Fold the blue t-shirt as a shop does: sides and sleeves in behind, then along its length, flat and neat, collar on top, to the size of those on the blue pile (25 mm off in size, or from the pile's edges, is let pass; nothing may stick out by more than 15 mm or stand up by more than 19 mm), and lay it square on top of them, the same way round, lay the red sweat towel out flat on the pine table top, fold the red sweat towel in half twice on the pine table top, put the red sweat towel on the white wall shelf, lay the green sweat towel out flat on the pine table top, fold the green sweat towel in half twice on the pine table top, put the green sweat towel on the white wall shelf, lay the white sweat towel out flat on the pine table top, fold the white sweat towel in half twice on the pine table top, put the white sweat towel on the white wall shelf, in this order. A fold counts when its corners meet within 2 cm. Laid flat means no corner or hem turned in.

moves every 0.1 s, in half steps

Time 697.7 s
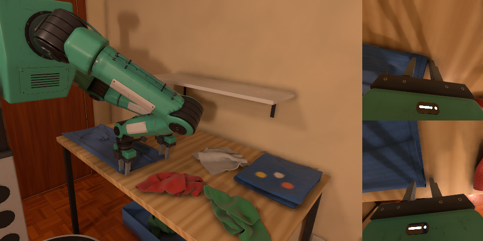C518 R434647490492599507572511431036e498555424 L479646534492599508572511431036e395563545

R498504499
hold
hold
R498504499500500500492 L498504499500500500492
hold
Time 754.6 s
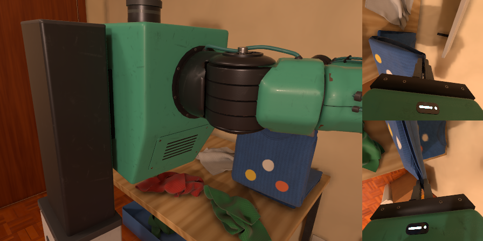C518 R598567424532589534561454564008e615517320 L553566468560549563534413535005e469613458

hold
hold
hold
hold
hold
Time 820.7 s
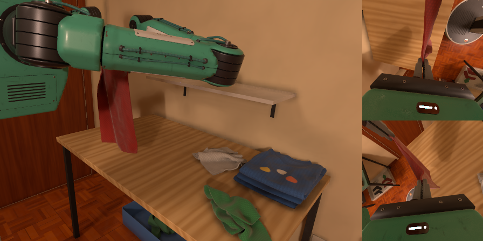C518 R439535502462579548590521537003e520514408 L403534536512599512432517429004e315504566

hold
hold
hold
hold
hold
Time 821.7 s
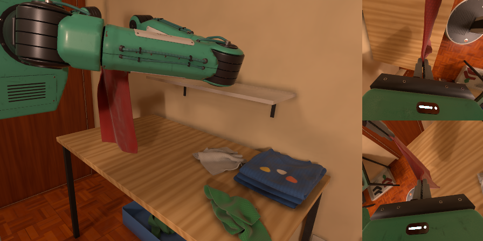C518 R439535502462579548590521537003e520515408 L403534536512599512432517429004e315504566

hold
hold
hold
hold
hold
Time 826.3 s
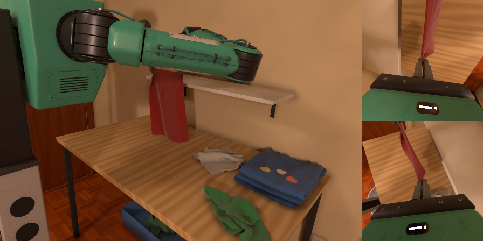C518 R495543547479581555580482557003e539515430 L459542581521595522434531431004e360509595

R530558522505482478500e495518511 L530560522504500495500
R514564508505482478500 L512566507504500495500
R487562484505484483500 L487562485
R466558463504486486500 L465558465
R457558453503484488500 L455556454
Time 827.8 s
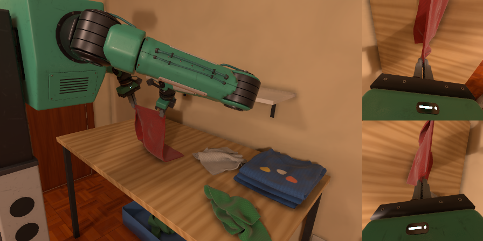C518 R473589522482584551532456584003e536534417 L436587556524594525435535432004e345532591

R456552455498480488500 L458550456
R460554456498478488500 L458552456
R460554456500478489500 L460554456503500499500
R461554459500478489500 L461554459
R461556459501478487500 L460554456
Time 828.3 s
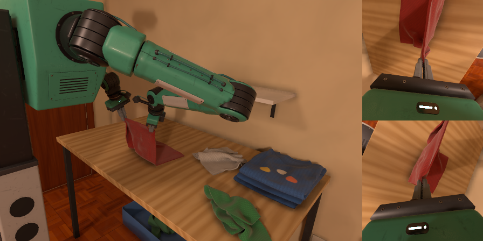C518 R462604510480586547510454588003e534542415 L426602545524594526436535432004e340541587

R461556459501478487500 L461554459501502498500
R460558456498476488500 L461556459502502496500e485530480
R464556458498476488500 L461556459e488528482
R463558460500478489500 L461558459503500499500
R463558460500478489500 L463556460503500499500
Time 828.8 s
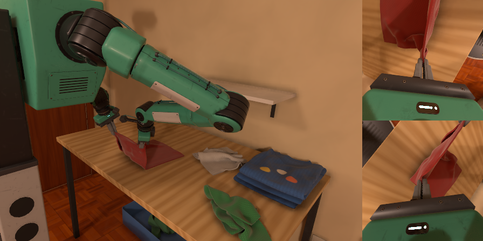C518 R451619499480588544486453587003e530549415 L415618534526593527436537433004e335550582

R463558460500478489500 L463556460503500497500
R466558463500478489500 L465556461504500495500
R465560461500476489500 L462560462504500495500
R465560461500478489500 L462560462504500495500
R466556463500480491500e482524512 L464556462
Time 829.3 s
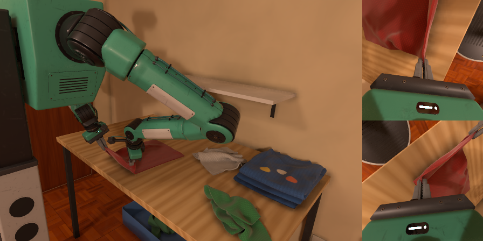C518 R442636489480590540463455582003e525558415 L405635524529591530437541434004e331561574

R472544470499482493500 L471542468503500499500
R478532475498486495500 L478530475
R489516484 L489516486
R496504494
hold
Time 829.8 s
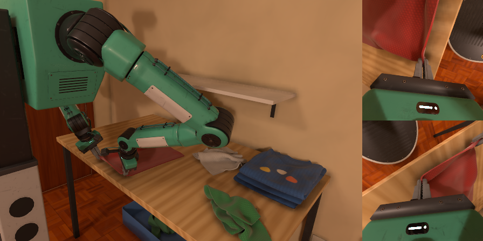C518 R437643484480591537454458578003e522561417 L401642519529591531437542434004e329565571

hold
L498498499501500498500
hold
R499500497500504500500 L495498502e501492507
R497500497503508499500 L491498507501502498500e496488509
R494500493504514500500 L484498513503504499500
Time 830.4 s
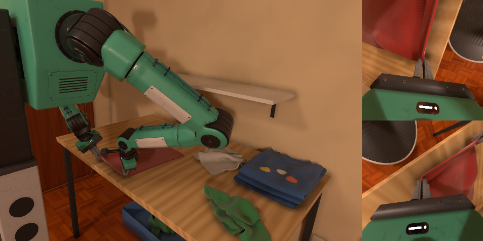C518 R437643484481590539457457579003e521562416 L400642519530590530437543435004e329564572

R492498492504520500500 L478496516503504499500
R494500489503522497500 L476496520503504497500
R498500488503522497500 L475498522505504498500
R501502487502518496500 L476500520
R506502487500514496500 L477500518505500502500
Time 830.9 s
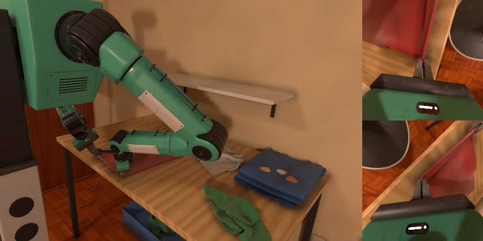C518 R433642484487588546471452583003e516569409 L396641523535589529436545438004e323559573

R510502487498510495500 L482500516
L485502515505498504500
hold
hold
R515504487496502494527 L486500511505496504526
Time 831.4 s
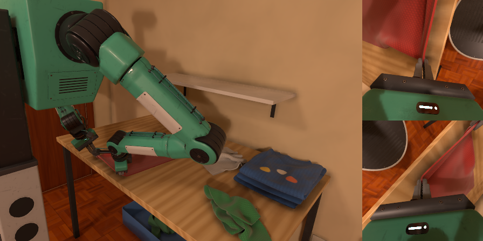C518 R433642484488587548474451583003e515571408 L395641523535589529435546439004e321558574

hold
hold
R498498499498502499500
R498500499
hold
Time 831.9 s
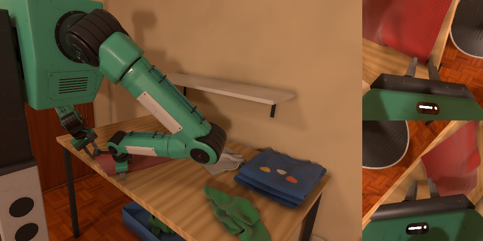C518 R435643482490588546474453585030e515570407 L394642525533589531435546439030e321557574

hold
hold
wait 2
R501500498 L502500501
hold
hold
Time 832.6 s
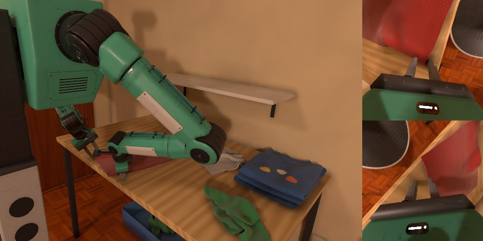C518 R435643482491588546474453585030e515570407 L394642525533589531435546439030e321558574

hold
R501496492 L492496492
R503492484 L486494487
R504488482497502501500 L483490488498500504500
R502484486496506500500 L487484490496500505500
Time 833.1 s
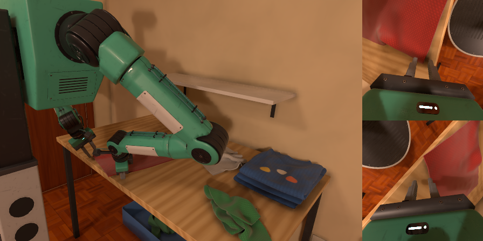C518 R436641479491589545476454585030e516569405 L391640523532590530435544438030e320557573

R502478490491510500500 L492480494495500507500
R501474492488512503500 L495474498492500509500
R502468496487514505500 L497468497489498510500
R500466496488514503500 L495464496490498509500e506478516
R498468495490510502500 L497468497492500508500e507480514
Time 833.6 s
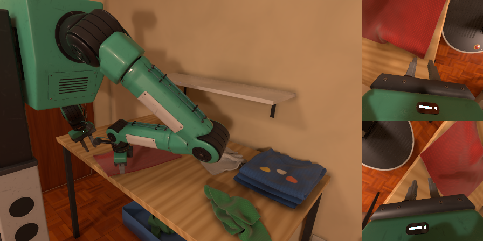C518 R436634478493593536487463592030e517569407 L390632522524594523432533435030e319553576

R500476496493508501500 L497474497495500507500
R499486497 L499486497
hold
R498498499500500500500
hold
R502498501500502500506 L502498501500500500506
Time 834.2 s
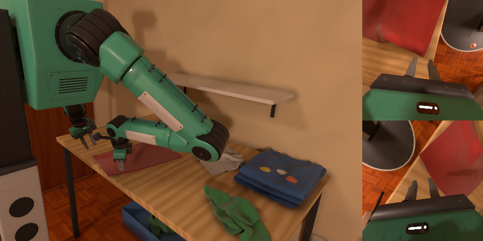C518 R436631478493594534490466593030e517568408 L390630522522595521431531434030e320551577

R514494513497506501500 L513494510499500502500
R528488525495512502500 L528488525497498503500
R543484541492520503500 L547484542496498505500
R556482553489526504500e519476532 L559482554493500506500
R560480557487526505500 L564482558492500508500
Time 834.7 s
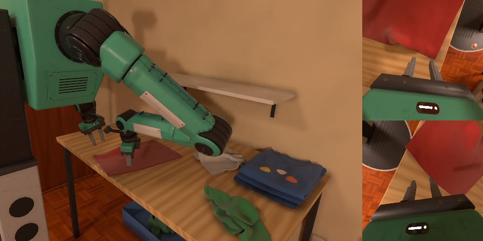C518 R445628486496596529504471596036e520565413 L399627531519597518431526433036e324547581

R562482558487528505500 L566484559492498508500
R561486555487528505500 L565486557492498508500e544474524
R559488554488528503500 L565488557493500506500e548476521
R560490557488528503500 L564492558495500507500e547480518
R560494557488528503500 L566496559495498507500
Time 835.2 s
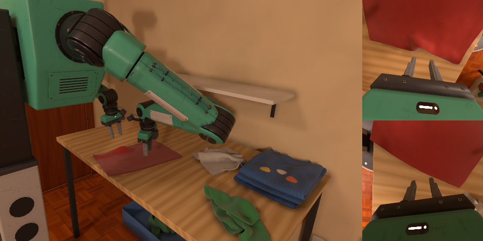C518 R462625502497599517530485594036e523560422 L417624547512599512430517431036e336540587

R560496557490526502500 L568498560493498506500
R560500557493526501500 L568500560493498506500
R561502559493526501500 L569502563495500507500
R561504559492526499500 L570504563496500505500
R561508559492526499500 L571508562496498505500
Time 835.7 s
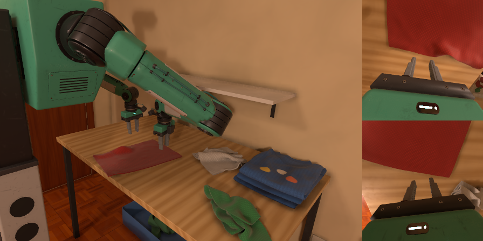C518 R479626519499600508553494585036e522558432 L437625565506600506430508429036e350539589

R559510559494526499500 L569510561496498505500e566500498
R557512555494526499500 L564514558496498505500e570502495
R555516550494526499500 L561516555496500505500
R549522543493524501500 L554522547495500507500
R542528538492522503500 L545528542495500507500
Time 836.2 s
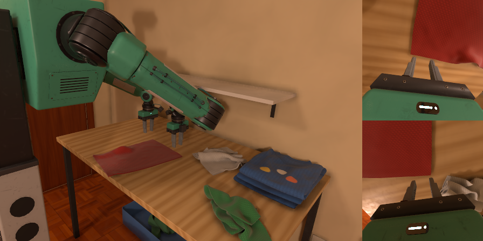C518 R494631534499600500571500570036e517558444 L454630580500600500430500428036e368541587

R530536526494516504500 L533536530493500506500
R518536514496510505500 L519538517496498505500
R509522504 L508522508
L502504501500500500500
R499498497
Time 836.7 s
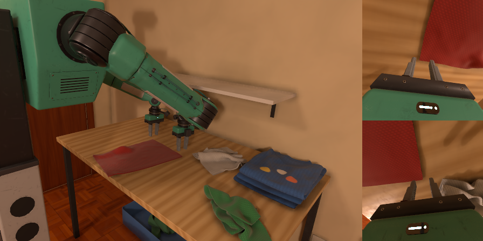C518 R499638538496600497577505563036e513560450 L460637585496600496431494428036e376545583

hold
R498500499
R498502499 L500502500
R496506500 L500508500
R492512499500502500500 L501512498
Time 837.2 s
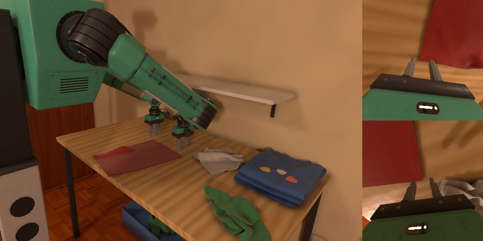C518 R499639538496600497577505563036e512560450 L460638585496600496431494428036e376545583

R492518499 L501516498
R495520498 L501518498
R495520498500502500500 L501520498
R496520498 L501518498
R498518499 L499518497
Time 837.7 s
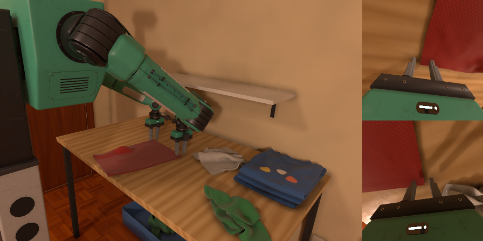C518 R497645539496600497578505562036e510563451 L460644585496600496431494428036e378548581

R499514497 L498514499
R499510497 L498510499
L499504497
hold
hold
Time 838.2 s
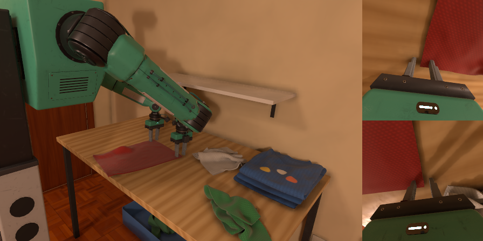C518 R497647539496600497578505562036e509564452 L460646585496600496431494428036e379549580

R499502497500500500492 L499504497500500500492
hold
R501502498501500498492 L498502499503500499492
hold
R501502498500500500492 L500504500500500500492
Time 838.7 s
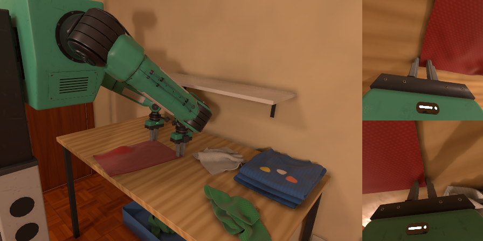C518 R497647539496600497578505562021e509564452 L460646585496600496431495428021e379549580

hold
R499504497500502500494 L499504497500500500494
hold
R500504496500500500497 L497506497500500500496
hold
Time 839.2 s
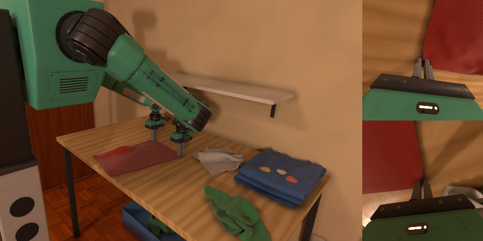C518 R497646539496600497578505562006e509563452 L460645585496600496431494428007e379549580

L496508498
R500508496500500500497
L496508498502500501497
hold
hold
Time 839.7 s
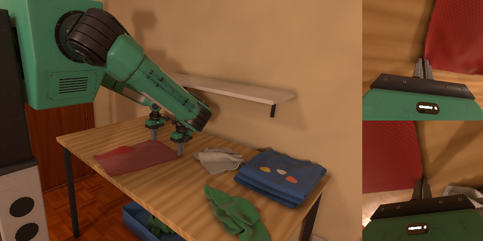C518 R497646539496600497578505562005e509563452 L460645585496600496431495428005e379549580

hold
L496510498500500500497
hold
hold
hold
R499490493e509492500 L495492498503500499500e498490505
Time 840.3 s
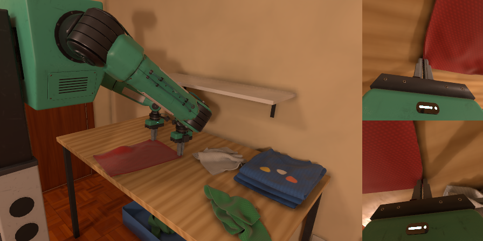C518 R497646539496600497578505562005e509563452 L460645585496600495431494428004e379549580

R495470491501498498500 L492470494
R493444491502496496500 L488446493503500497500
R491418490504496495500 L488420488506500496500
R491408490508496492497 L485408485507500494500
R492408492508496492500 L485406485508500492500
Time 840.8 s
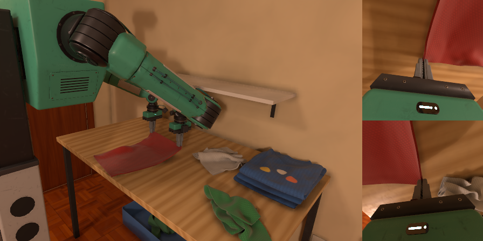C518 R496630537500600501576500565002e516558446 L458629583500600500431500428003e370541586

R495412496506496492500 L488412488508500492500e471458522
R496412498506496492500 L489412491508500492500e473454521
R497412497508496492500e525462498 L491412490507500494500
R497410497508494492500 L493410491507500494500
R499412497508494492500 L496410494508500492500
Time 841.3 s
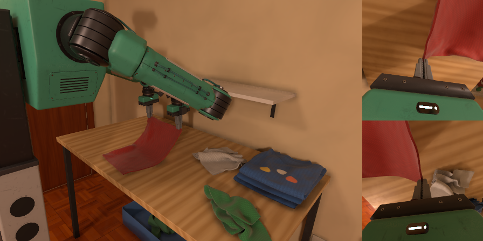C518 R495606537507599508573489567002e523548444 L455605580507599507431510428003e361529592

R498412499505496493500 L496412498508500492500
R499410502505498493500 L500412500507500494500
R503412503505498493500 L502412501506500496500
R505410504505498493500 L504410502506500496500
R506412507505498493500 L503410503507500494500e497458507
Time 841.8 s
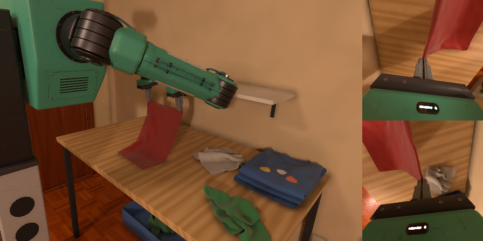C518 R495582538513598513571482568002e527539446 L455581581512598514432518429003e357519594

R508410508507498494500 L503410503507500494500e499456506
R508410508507496494500 L505410504505500493500
R510410511505496493500 L507410505505500493500
R512410512505498493500e507448518 L508410506506500496500
R514410513505498493500 L509412508506500496500
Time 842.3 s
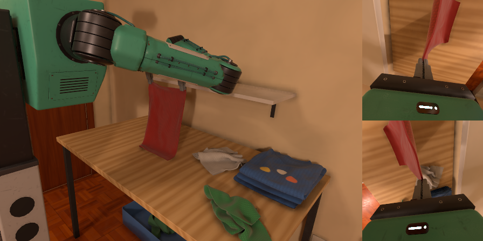C518 R498557541518597519568474569002e530526450 L456556583518597519433526430003e357508596

R516414513505498493500 L511414509507500494500
R512428512504498495500e506444511 L509428508
R509446508504498495500e506446507 L507448505503500497500
R505472504e504468502 L504472502
Re503486499
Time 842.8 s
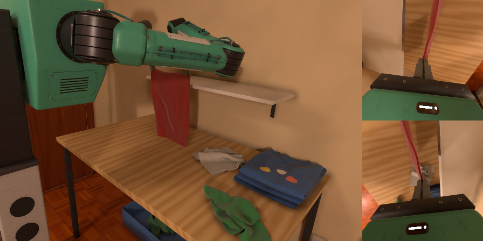C518 R501541544522595522565469569002e532513452 L458540585521595522434530431003e358502596

R499498497 L501498498
hold
hold
hold
hold
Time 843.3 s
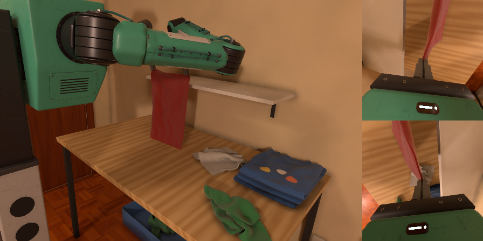C518 R501541544522595522565469569002e532513452 L459540585521595522434530431003e358502596

R500498496 L497500497
hold
hold
hold
hold
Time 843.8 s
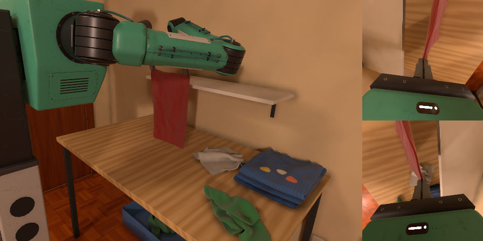C518 R501541544522595522565469569002e532513452 L458540585521595522434530431003e358502596

hold
hold
hold
hold
hold
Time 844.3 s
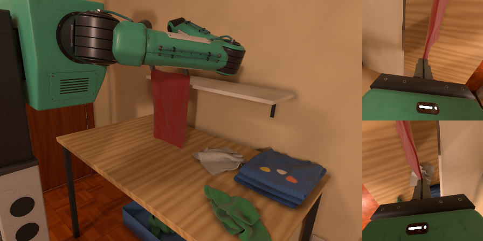C518 R501541544522595522565469569002e532513452 L458540585521595522434530431003e358502596

hold
hold
hold
hold
hold
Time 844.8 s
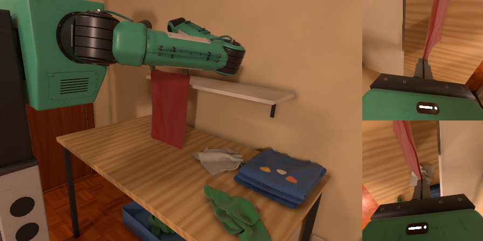C518 R501541544522595522565469569002e532513452 L458540585521595522434530431003e358502596

R516500513 L515500515e513498499
R533504530 L530504531e525494498
R537516536 L536516538e529506499
R535530530 L531528533e523518497
R518550514 L515548515e512524498
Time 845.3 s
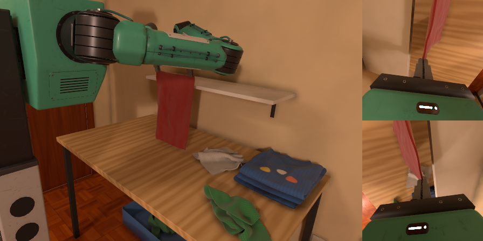C518 R509545551521595522565470569002e530513454 L465544592520595522434530431003e363503595

R499566497 L499564497
R480562476 L477564477503500499500
R465552461 L463552460
R454546450 L453546449
R450546445 L449546443
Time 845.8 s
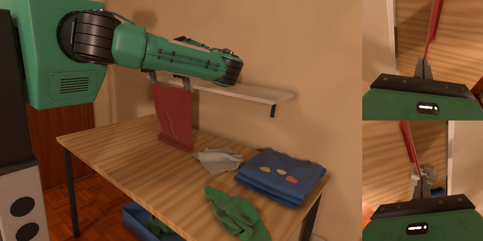C518 R503561545522595523565469569002e531523449 L459560586521595523434531432003e357510596

R453548447 L452544446
R456550450 L455548452
R456548455 L458548456e477516499
R457550453 L457550453
R457550453 L455548452
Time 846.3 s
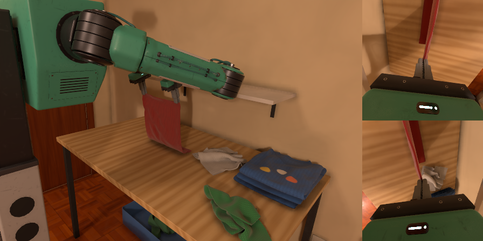C518 R490575532522595523565469569002e531532443 L447574573521595523434531432003e349516595

R457550453 L455548452
R459550454 L457548453
R459550454 L457548453
R458550456 L458550456
R458552456 L456552455
